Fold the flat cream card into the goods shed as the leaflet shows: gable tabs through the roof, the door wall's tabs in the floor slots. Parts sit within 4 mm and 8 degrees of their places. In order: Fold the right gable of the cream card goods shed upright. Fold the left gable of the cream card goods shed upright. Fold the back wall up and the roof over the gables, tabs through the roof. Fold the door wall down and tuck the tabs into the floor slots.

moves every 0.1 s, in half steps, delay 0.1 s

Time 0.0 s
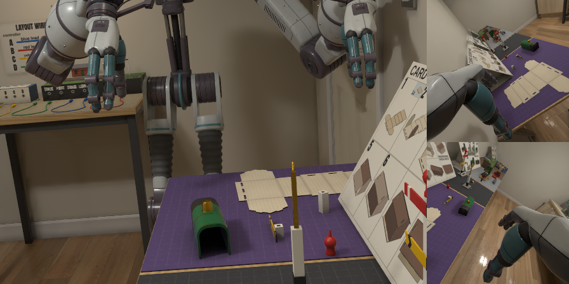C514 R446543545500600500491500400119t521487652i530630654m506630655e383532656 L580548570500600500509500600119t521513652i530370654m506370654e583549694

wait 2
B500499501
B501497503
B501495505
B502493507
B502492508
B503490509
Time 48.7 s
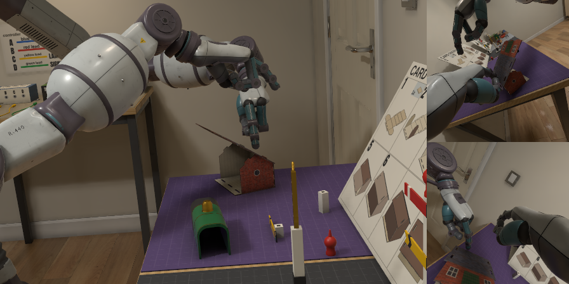C514 R516553550532594510590467527000t544596617i540636649m507550580e401556460 L521585586504598479485521597000t545404617i540364649m508450580e415536663

R500500500
Rt500492510i499500501m500499505
Rt496468528i495498502m500500527
R500502500t488423539i492495504m499532563
Rt485410528i492494503m499571567
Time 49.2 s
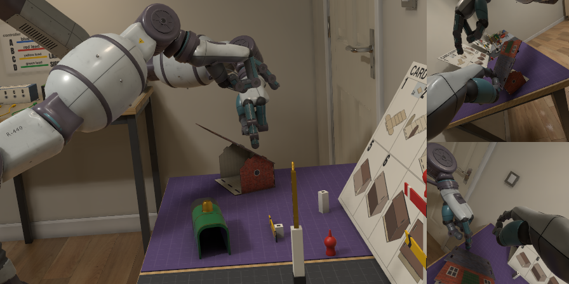C514 R515553550533594510590466527000t544588627i539636650m507548588e400556460 L521585586504598479485521597000t545404617i540364649m508450580e415536663

Rt483422509i494495502m499570545
Rt487457496
Rt491479495m500523500
Rm500513499
L500500500
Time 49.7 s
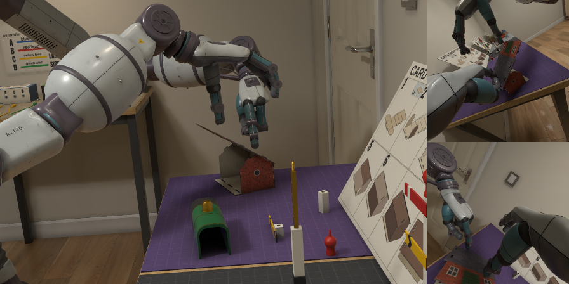C514 R515553550533594510590466527115t523490653i530630653m506621655e400556460 L521585586504598479485521597000t545404617i540364649m508450580e415536663

hold
R492512494500498500500 L496502499
R475538486500496500500 L487508496500496500500
R466564480500496500500 L482512496
R470576484
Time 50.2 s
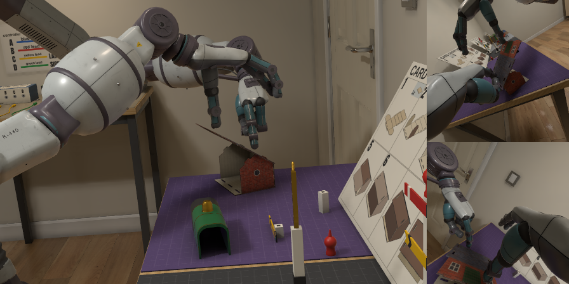C514 R513556548533594510590466528119t521486652i530630653m506630654e397556458 L520586586504598480484521596000t545404617i540364649m508450580e414536663

R480578491
R487580496
R493582499
R501580501499500501500
R508572506499500507500t501501500
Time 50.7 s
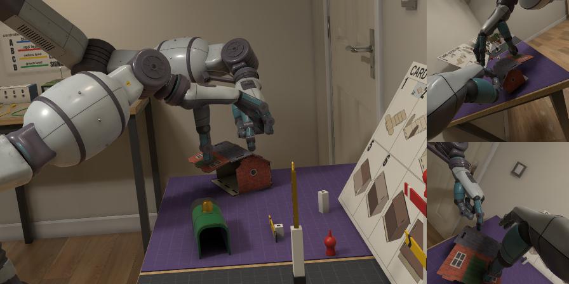C514 R508576546532594511589466529119t521486652i530630653m506630654e385561456 L519587586504598479483521596000t545404617i540364649m508450580e413537664

R520554509494500514500e530494513
R528540511493500521500
R534530511491500523500 Li500501501
R528524511494500520500
hold
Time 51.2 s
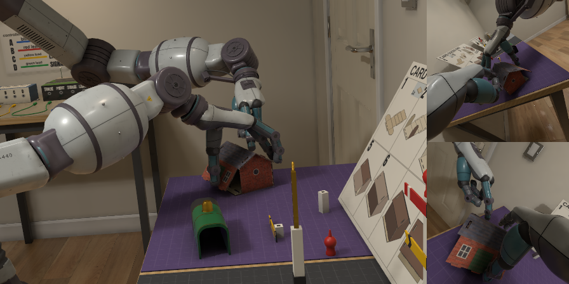C514 R513589548519598506593480531119t522486651i530630653m506630654e393559461 L519586586504598480483521596000t545404617i540364649m508450580e413537664

hold
Li501501500
hold
Rt500503500
hold
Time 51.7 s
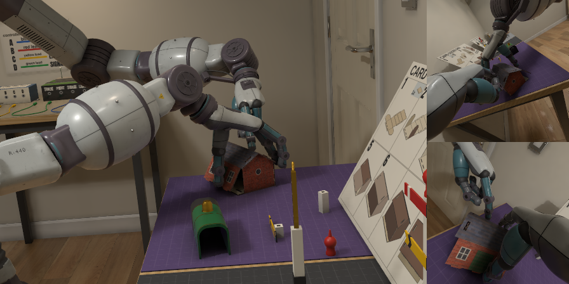C514 R514591548515599505594484531119t522485651i530630653m506630654e396558462 L518586586504598479483521596000t545404617i539364650m508450580e413537664

Rt501504500
R501500501t501505501
Rt501505501 Li502500500
Rt500511504i500494501m500498500
R503500500t500509503i500491501m500494500
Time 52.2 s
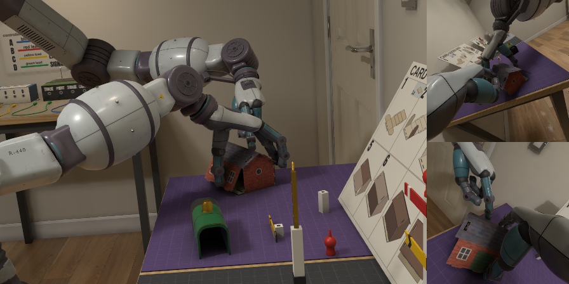C514 R514591549515599505594484531119t521487651i530630653m506630654e396559462 L518586586504598479483521596000t545404617i540364650m508450580e413537664

R504500501i500489501m500491500
R506500500t500501500i500490500m500489500
R504500501i500489500m500489500
R504500501i500489500m500489500
R506500503i500489500m500489500
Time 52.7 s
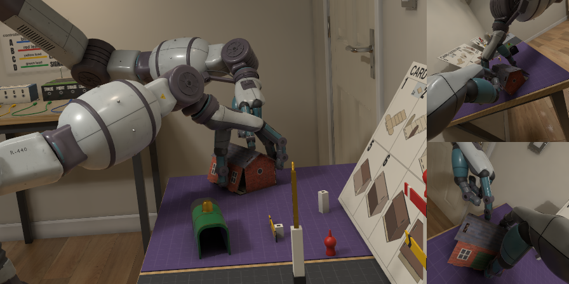C514 R515591549515599505594484531105t521492653i529616654m506620654e397558463 L518586586504598479483521596000t545404617i540364650m508450580e412537664

R506500503t501507501i500499500m499500500 L501498499503498500500
R506500503t501515503i500498501m500501501 L500492497503494500500
Rt501522503i500496500m500501500 L482480496503484500500i500501500
Rt501520502i500491500m500496500 L456470493503474500500e447502552
Rt500514501i500488500m500492500 L439466493503466500500i499500500
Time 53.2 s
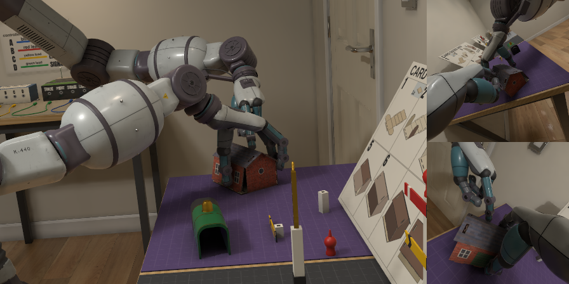C514 R516591549515599505594484531095t521497654i529609655m506615655e398558463 L518585585504598480480520596000t545404617i541364650m508450580e411538666

Rt499510500i500487500m500492500 L436468490500464500500
Rt499511500 L442476484500466500500
Rt499513500 L446488480500466500500
Rt500515500i500490499 L449498474501466501500
Rt500516500 L451504476501464501500
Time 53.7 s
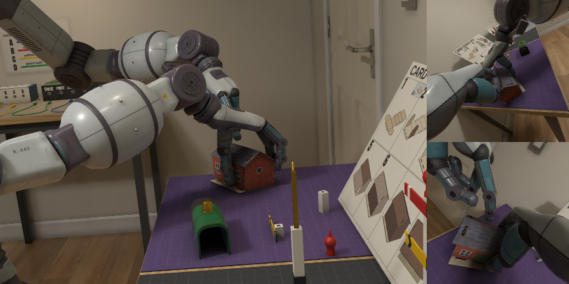C514 R516590549515599505594484531083t521503654i529603655m506610655e398558463 L504578583509598484453518586000t545404617i540364649m508450580e395539678

L452510472500464500500
L453518470500466500500
L456522467500466500500
L462524470500466500500
L475524480501476499500
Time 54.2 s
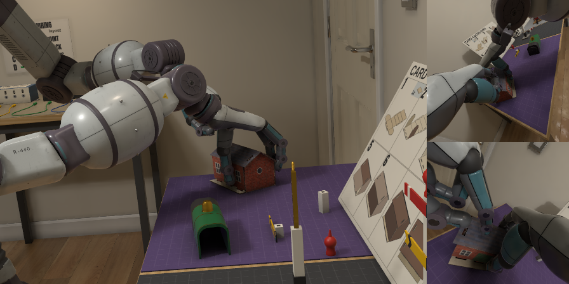C514 R516591549515599505594484531082t521503654i530603655m506610655e398558463 L491581576513598488426518565000t545404617i540364650m508450580e382549674

L492522491
L501522499
L503524503
L503528503
Rt501515500i500489499m500495499 L504530504i498502501
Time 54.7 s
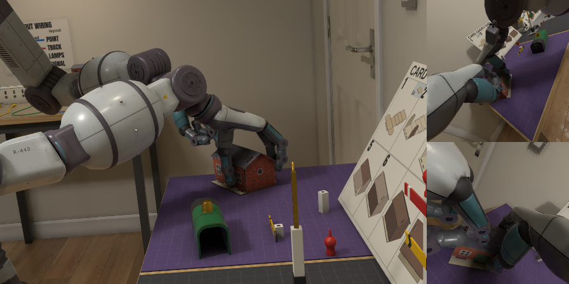C514 R516591549515599505594484531082t520504654i529603655m506610655e398558463 L488585573516598489420519557000t545404617i542362649m508450580e375554669

L503528503i497504502
Li496505502
L504508499i495507503
L503494497i495508503
L503482494
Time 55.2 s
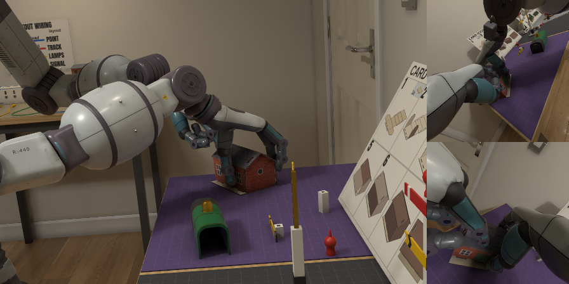C514 R516591549515599505594484531081t520505654i529604654m506610654e398558463 L488587573518597487421522558000t545404617i543359647m508450580e374554670

L501476496i496508503
L500480497
Li501499500
Li503496499
hold
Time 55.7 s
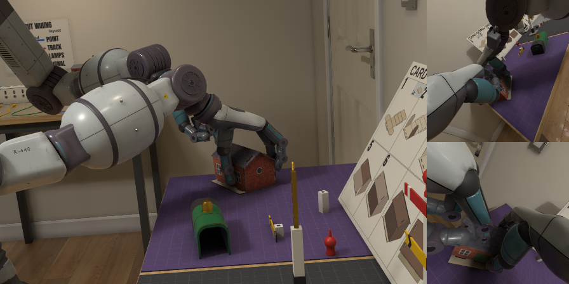C514 R516591549515599505594484531081t521504654i530603654m506609654e398558463 L488583572515598490420518557000t545404617i537368651m508450580e377554669

hold
hold
R499500499t501512500i500491500m500496500 L496476510
R497500497t500504500i500497500m500499500 L494452523500502500500
R497498497t500499500i500501500m500501500 L501450547497508497500
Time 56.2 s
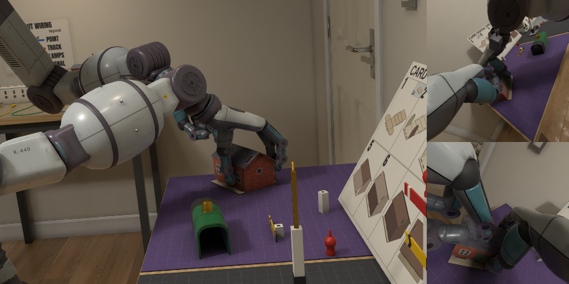C514 R516591549515599505594484531082t521504654i530603654m506609654e398558463 L488580573515598490420518557000t545404617i540364650m508450580e377554670

R496498499 L508470565496514499500
R496498499i500501500m500501500 L512482578494518497500
R496490501t500500501i500501500m500502500 L512484578496518496500
R496458501501500499500t500498500i500503500m500503500 L514486579496518496500
R493420501501500496500t500493500i500509500m500507500 L517484574496516496500
